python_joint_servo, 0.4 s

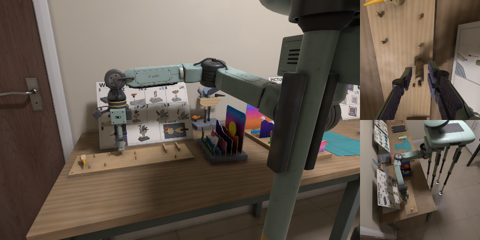R joints -15 103 -96 84 -76 86 4, 538 486 52, 0 0 -100, 100 7 0, 32. Torso joints 618. Base. Camera -156 398 364, 93 -19 -31, -20 -98 1
arm.servo_j([-0.263, 1.802, -1.668, 1.472, -1.329, 1.501, 0.071])
arm.gripper.move(0.032)
torso.move(0.618)
base.move(0.000, 0.000, 0.000)

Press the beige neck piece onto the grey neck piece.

arm.servo_j([-0.259, 1.786, -1.683, 1.482, -1.345, 1.481, 0.075])
